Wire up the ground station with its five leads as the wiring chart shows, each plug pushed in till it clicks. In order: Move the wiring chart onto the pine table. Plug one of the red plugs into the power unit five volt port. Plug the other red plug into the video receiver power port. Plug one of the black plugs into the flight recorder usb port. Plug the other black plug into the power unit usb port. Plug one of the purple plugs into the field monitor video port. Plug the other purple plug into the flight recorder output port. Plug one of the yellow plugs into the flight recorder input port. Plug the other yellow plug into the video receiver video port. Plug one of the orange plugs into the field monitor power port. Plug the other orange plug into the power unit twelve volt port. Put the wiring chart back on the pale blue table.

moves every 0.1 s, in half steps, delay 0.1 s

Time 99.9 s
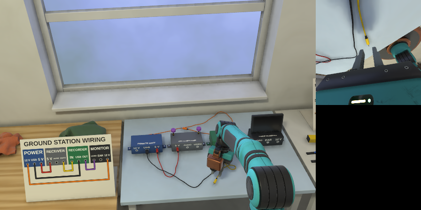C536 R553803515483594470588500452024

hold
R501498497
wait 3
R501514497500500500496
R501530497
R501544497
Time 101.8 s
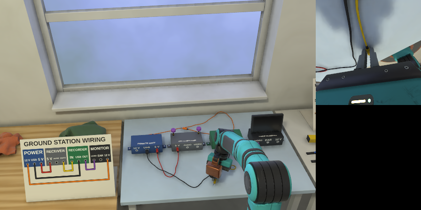C536 R553814515484594470588500452010

hold
R500480500500504500500
R499462503500510500500
R493452513500530500500
R488454523500552500500
R483462530500570500500
R480466533501578502500
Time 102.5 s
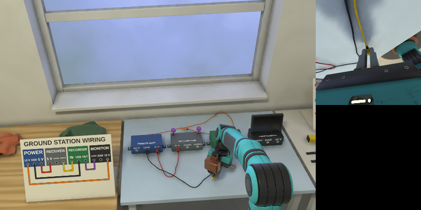C536 R551807518478594474576499435010

R480472536501580501500
R481478539502580501500
R481484542502580501500
R483486543502580501500
R482490544502580501500
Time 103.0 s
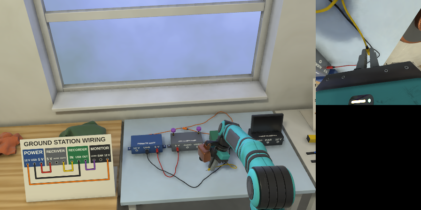C536 R547802527467594491525499403010

R483492546502580500500
R483494547502580500500
R485496547502580500500
R484498546502580500500
R485498547502580499500
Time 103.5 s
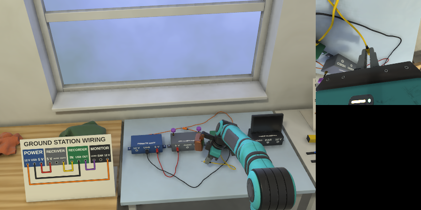C536 R543801538468594511464499407010

R485500544502580499500
R484502543502580499500
R484506541503580500500
R485508538503580500500
R486510537503578500500
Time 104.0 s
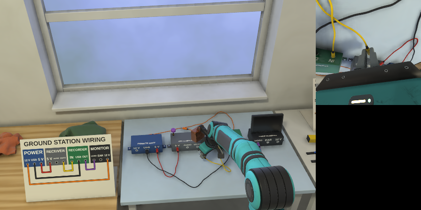C536 R540802548481594527417499444010

R487512539501574498500
R491518542501564498500
R493520544502552501500
R494520538502532500500
R496518530
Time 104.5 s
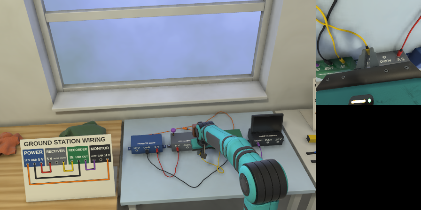C536 R537806557496594534400500491010

R499510516
hold
R500498500
hold
hold
